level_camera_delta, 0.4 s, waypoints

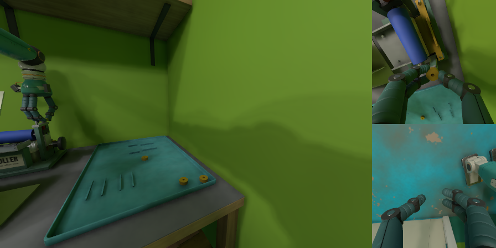R 99 700 -466, 0 100 0, -41 0 91, 33, tips 0 -26 146, 12 24 147, -12 24 147. L -576 73 499, 0 100 0, -6 0 100, 13, tips 0 15 145, 12 -16 146, -12 -15 146. Base. Head 46 11. Camera 1047, 0 19 98, 100 0 0

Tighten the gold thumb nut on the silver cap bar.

R500500500500500500501t500500500i500500500m500500500 L502499499501605501487t500476488i500519492m500519492 B500500500 E500500
